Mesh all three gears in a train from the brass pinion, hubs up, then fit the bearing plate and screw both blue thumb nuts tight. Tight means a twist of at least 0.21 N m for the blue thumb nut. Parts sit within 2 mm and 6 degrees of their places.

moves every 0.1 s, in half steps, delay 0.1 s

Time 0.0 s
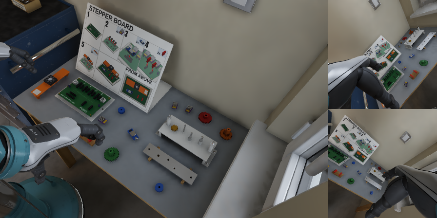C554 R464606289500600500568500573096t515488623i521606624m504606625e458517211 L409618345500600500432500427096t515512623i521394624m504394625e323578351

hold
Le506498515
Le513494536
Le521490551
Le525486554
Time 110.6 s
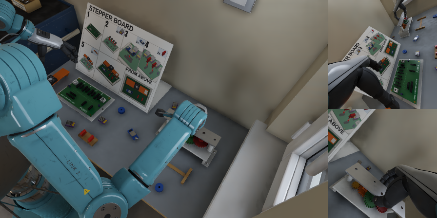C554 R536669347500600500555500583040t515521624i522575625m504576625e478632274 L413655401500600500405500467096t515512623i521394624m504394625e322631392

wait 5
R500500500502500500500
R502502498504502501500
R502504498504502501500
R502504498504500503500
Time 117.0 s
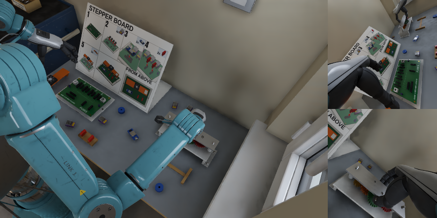C554 R536675347500600503556498583042t516520624i521577625m505578626e475634273 L413655401500600500405500467096t515512623i521394624m504394625e322631392

Rt500497500i500502500m500502500
Rt500494500i500505500m500505500
Rt500493501i500505500m500504500
Ri500503500
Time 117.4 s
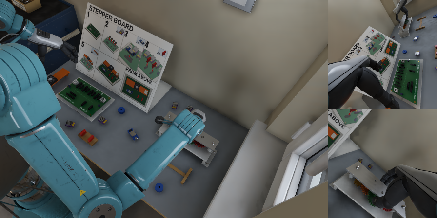C554 R536675346500600503556498583050t515516624i521581626m505581626e474634273 L413655401500600500405500467096t515512623i521394624m504394625e322631392

Rt500497500
Rt500498500
R500496502
R500492502t500498500i500501500m499501500
R500486500
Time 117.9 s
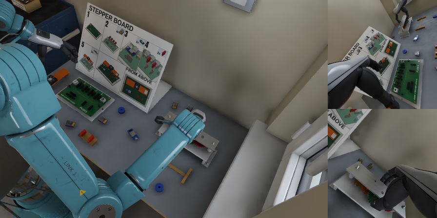C554 R536675347500600503556498583057t515511625i521583626m505583626e475634273 L413655401500600500405500467096t515512623i521394624m504394625e322631392

R498478498t500498500i500502500m500502500
R500472498
R500470498
R500480498
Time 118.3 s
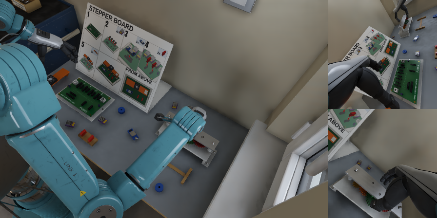C554 R536670346500600503556498583060t515509624i521584626m504584626e476632272 L413655401500600500405500467096t515512623i521394624m504394625e322631392

hold
R500500500
hold
R500500500t500498500i500502500m500502500
R495496491500502500500
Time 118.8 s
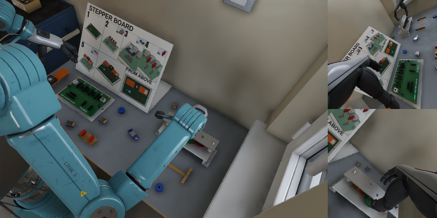C554 R536668346500600503556498583061t515509625i521585626m504585626e476632272 L413655401500600500405500467096t515512623i521394624m504394625e322631392

R487490478498506500500t500498500i500502500
R477488464496508499500t500497500i500502500m500502500
R470488455496508501500i500502500m500502500
R468496445498508502500t500495500i500504500m500505500
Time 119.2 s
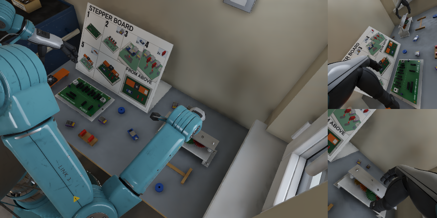C554 R532666339500600501560499580066t515506625i521587626m504587626e471632267 L413655401500600500405500467096t515512623i521394624m504394625e322631392

R464504438t500498500i500502500m500502500
R465512436t500494500i500506500m500505500
R465518436t500497500i500503500m500503500
R467522437t500494500i500506500m500506500
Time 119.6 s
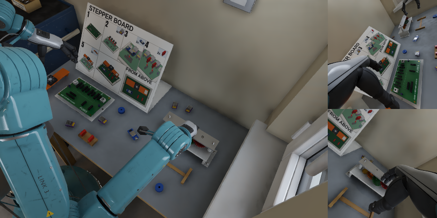C554 R524668326500600501562499579077t515501625i521593626m504592626e458629258 L413655401500600500405500467096t515512623i521394624m504394625e322631392

R469526437t500497500i500503500m500503500
R468530441t500494500i500506500m500506500
R468532443t500497500i500503500m500503500
R467534449t500494499i500506499m500507499
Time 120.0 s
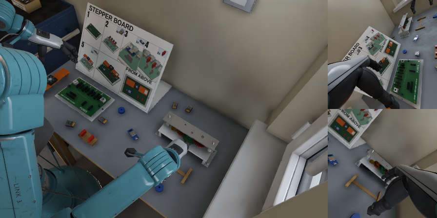C554 R518673315500600501562499579088t515496625i521598626m504598626e449626253 L413655401500600500405500467096t515512623i521394624m504394625e322631392

R468538453t500497500i500502500m500503500
R473540460t500494499i500505499m500506500
R481538467t500499500i500501500m500501500
R487530476t500497499i500503499m500504500
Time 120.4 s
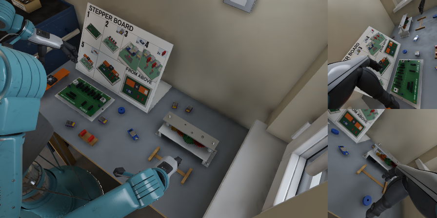C554 R512682305500600501562499579096t515490624i522604625m504604626e438623250 L413655401500600500405500467096t515512623i521394624m504394625e322631392

R490524484
R495512493
R498504498
R500500500
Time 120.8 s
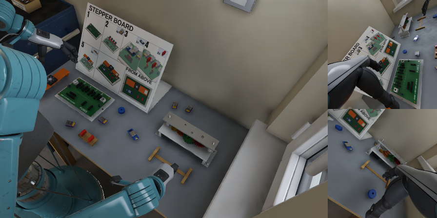C554 R511685302500600500562500579096t515488623i522605624m504606626e436622249 L413655401500600500405500467096t515512623i521394624m504394625e322631392

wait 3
Ri499500500m500498500
Ri497500500m500481498
Ri496500500m500451483
Ri495500500m502444459
Rm502462454
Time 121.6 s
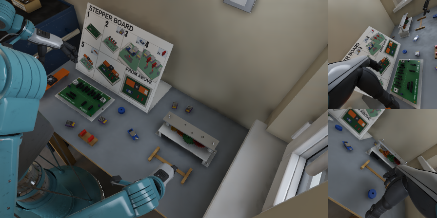C554 R511685302500600500562500579079t515488623i517606624m504558607e436622249 L413655401500600500405500467096t515512623i521394624m504394625e322631392

Rm502486468
hold
Rm500499496
hold
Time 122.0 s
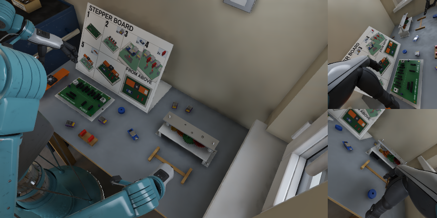C554 R511685302500600500562500579071t515488623i516604624m506544575e436622249 L413655401500600500405500467096t515512623i521394624m504394625e322631392

hold
Rm500500499
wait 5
R502504500t500507501i499496501
R504508503t500508502
R504514503t500511502i500493502m500500498
R504518501t500505500i500498499m501500500
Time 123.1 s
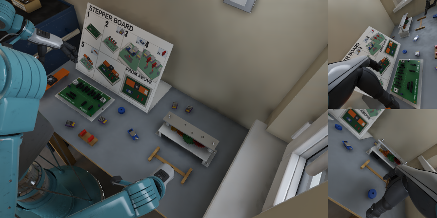C554 R511686303500600500562500579062t515494624i515598626m506544574e437623250 L413655401500600500405500467096t515512623i521394624m504394625e322631392

R502522498t500508500i500495499m500500501
R502524498t500509500i500495499m500500501
R500526498t500511500i500495499
R500524500t500510500i500493499e496514512
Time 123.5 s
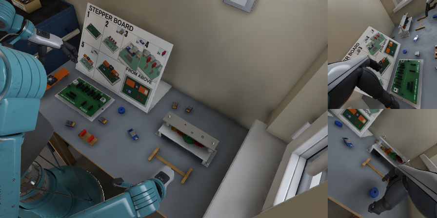C554 R512691302500600500562500579048t515505625i515591626m506544574e437624251 L413655401500600500405500467096t515512623i521394624m504394625e322631392

R500520502t500509500i500491500
R500516500t500507500i500490500
R500512500t500502500i500496500
R502508500t500501500i500496500
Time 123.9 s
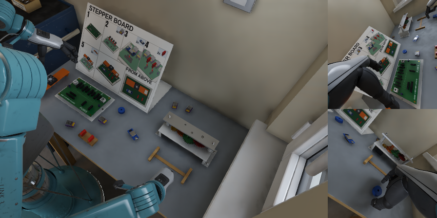C554 R512695302500600500562500579032t515515625i515581626m506544574e437626253 L413655401500600500405500467096t515512623i521394624m504394625e322631392

R502506500t500498500i500499500
Rt500503499i500494499m500500499
Rt500501500i500498500m500499500
R500500500t500503500i500497500m500499500
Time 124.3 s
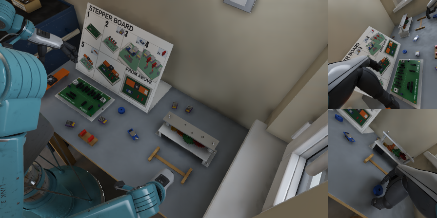C554 R512696303500600500562500579029t515516624i515576625m506544574e437627253 L413655401500600500405500467096t515512623i521394624m504394625e322631392

Rt500501500i500501500m500500501
hold
Rt500502500i500497500
R500502502t500502500m500500499
Rt500506499i500493499m500500497
Rt500501500i500499500m500501500
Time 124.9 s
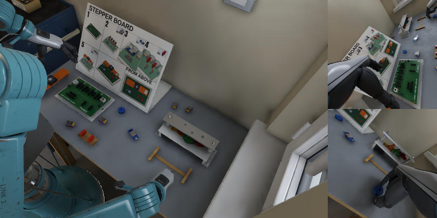C554 R512696303500600500562500579023t515520624i515573625m506543573e437627253 L413655401500600500405500467096t515512623i521394624m504394625e322631392

Rt500504499i500496499m500501500
Rt500501500i500499500m500500502
Rt499500500i500499500
Rt500503500i500496500m500500499
Rt500499500i500501500m499500500
Rt500503500i500497500m500500499
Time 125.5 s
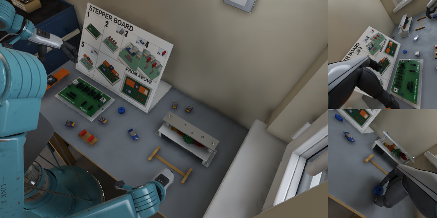C554 R512696303500600500562500579019t515523624i515569625m506544573e437627253 L413655401500600500405500467096t515512623i521394624m504394625e322631392

Rt500501500i500499500m500500501
Rt500504500i500497500
Ri500497500
Rt500504500
Rt500501500
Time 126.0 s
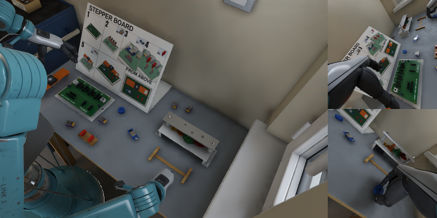C554 R512696303500600500562500579015t515526624i516567625m506544574e437627253 L413655401500600500405500467096t515512623i521394624m504394625e322631392

Rt500505499i500495499m500500498
Rt501509498i501491498m500500497
Rm500500497
Rt500509498i501491498m500500497
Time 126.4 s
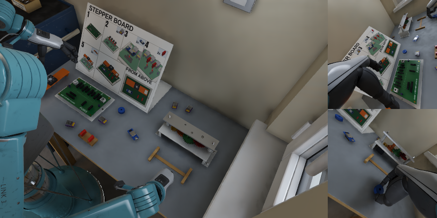C554 R512696303500600500562500579012t515528624i515565625m506544572e437627253 L413655401500600500405500467096t515512623i521394624m504394625e322631392

Rm500500497
Ri501491498m500500497
Rt501510498m500500497
hold
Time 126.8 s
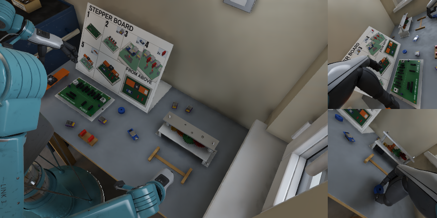C554 R512696303500600500562500579012t515528624i515565625m506544567e437627253 L413655401500600500405500467096t515512623i521394624m504394625e322631392

Rm500500497
hold
R498498500t500508498i501492498m500500497
R500486500t500507498i501493498m500501498
R500472500t501506498
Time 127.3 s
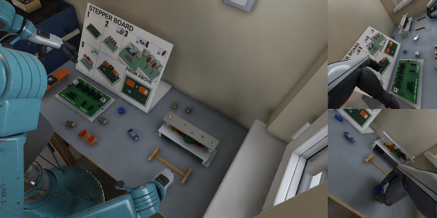C554 R512696303500600500562500579012t515528624i515565625m506544564e437627253 L413655401500600500405500467096t515512623i521394624m504394625e322631392

R500460502t501506499m500501499
R501452504t501508498i501492498
R511446508t500510498i501491498
R520446513
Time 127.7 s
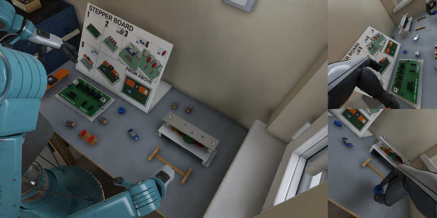C554 R512687303500600500562500579013t515527624i515565625m506545563e438624250 L413655401500600500405500467096t515512623i521394624m504394625e322631392

R531448521
R538452528498500500500
R544454531t501508498
R544456531t500507499i501492498
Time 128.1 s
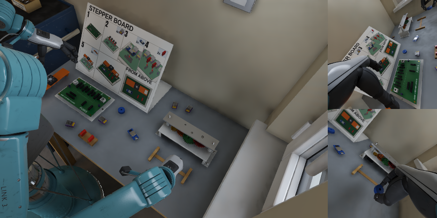C554 R519676308500600499562500579012t515528624i515565625m506545563e447624250 L413655401500600500405500467096t515512623i521394624m504394625e322631392

R544460529t500506499i501493498
R546464529
R548464531t501505499i501495499m500500501
R548464533i501496499m500500502
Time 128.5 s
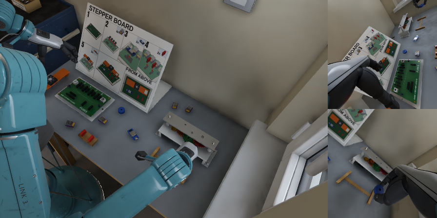C554 R529668314500600499562500579013t515527624i515565625m506545563e460623252 L413655401500600500405500467096t515512623i521394624m504394625e322631392

R550470533
R549476535t500504499m500499502
R551482536t500505499i500494499
R551488536t500507498i500493498
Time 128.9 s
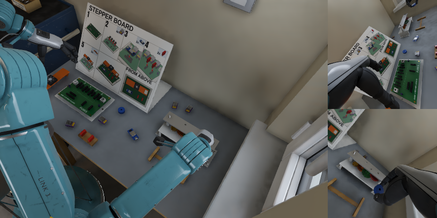C554 R539662322500600499562500579013t515527624i516566625m506544565e473622257 L413655401500600500405500467096t515512623i521394624m504394625e322631392

R551494538t500509498i501491498m500501499
R551498538t500507498i501492498m500501498
R548500533i501493498
R540500530
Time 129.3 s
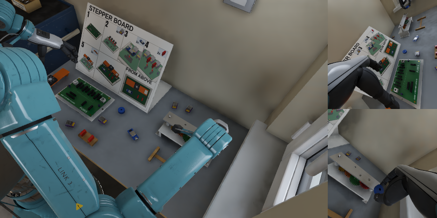C554 R549660329500600499562501579012t515528624i515565625m507545564e482621263 L413655401500600500405500467096t515512623i521394624m504394625e322631392

R529500522
R520500513t501510498i502491498
R509502505m500500499
hold
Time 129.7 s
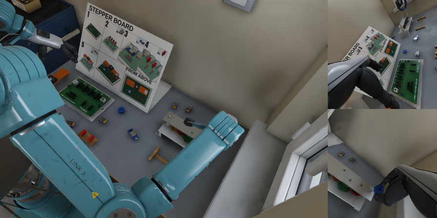C554 R556661334500600499562500579012t515528624i515565625m507545563e488620268 L413655401500600500405500467096t515512623i521394624m504394625e322631392

hold
Rt501509498
Rt501508498i501492498
Rt500507498
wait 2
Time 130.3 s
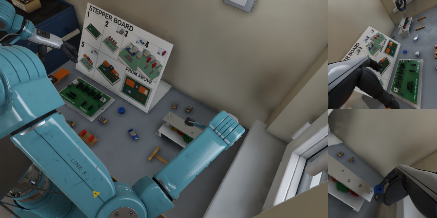C554 R556661334500600499562500579012t515528624i516565625m507545563e488620268 L413655401500600500405500467096t515512623i521394624m504394625e322631392

Rt501509498i501491498
Ri501490497
R500504502
R498508502
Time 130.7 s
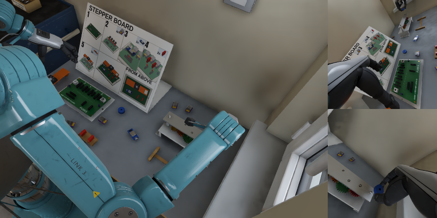C554 R556661334500600499562500579012t515528624i516565625m507545563e488620268 L413655401500600500405500467096t515512623i521394624m504394625e322631392

R497512504
R497516504t501510498
R497518504
R498520502i501491498
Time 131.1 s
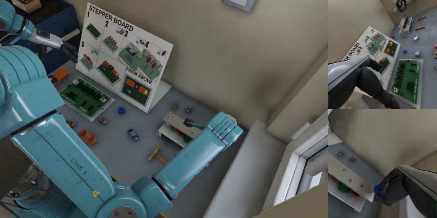C554 R556664334500600499562500579012t515528624i516565625m507545563e488621269 L413655401500600500405500467096t515512623i521394624m504394625e322631392

R498518500
R498516500
R500510500t501507498i501493498
R500506500t501505499i501494499
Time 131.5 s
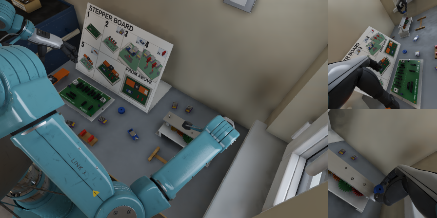C554 R555667334500600499562500579012t515528624i515565625m507545563e487622269 L413655401500600500405500467096t515512623i521394624m504394625e322631392

R500504500t500504499i500496499m500500502
hold
Rt500504499m500499503
hold
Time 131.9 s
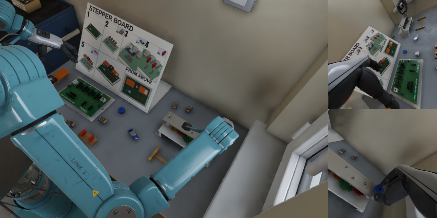C554 R555668334500600500562500579013t515528624i515566625m507544564e487623269 L413655401500600500405500467096t515512623i521394624m504394625e322631392

Rt501505499i501495499m500500502
Rt500507498i501493498
Rt500508498i501491498m500501499
Rt500509498m500501498
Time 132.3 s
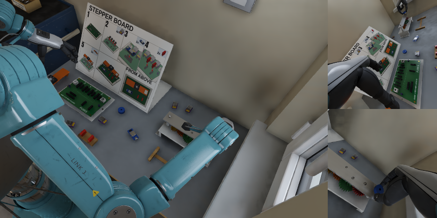C554 R555668334500600499562500579012t515528624i515565625m507544566e487623269 L413655401500600500405500467096t515512623i521394624m504394625e322631392

Rt501510498i502490498m500501497
hold
Rt501508498i501492498
Rt500506499i500494498
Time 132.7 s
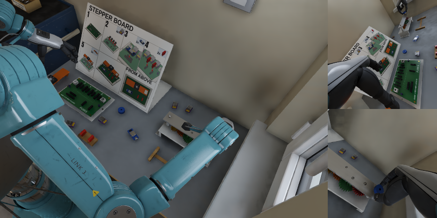C554 R555668334500600499562500579012t515528624i516565626m507545563e487623269 L413655401500600500405500467096t515512623i521394624m504394625e322631392

R500502500t500504499i500495499m500499501
Rt500503499i500496499m500499502
Rm500499503
R500504500i501496499
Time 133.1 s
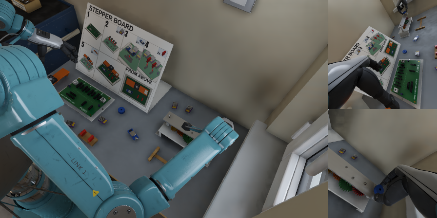C554 R555668334500600499562500579013t515527624i515566625m507544565e487623269 L413655401500600500405500467096t515512623i521394624m504394625e322631392

Rt500507499i501493499
R500504500t501510498i502491498m500500499
Ri502490497m500501498
Rt501509498i501491497
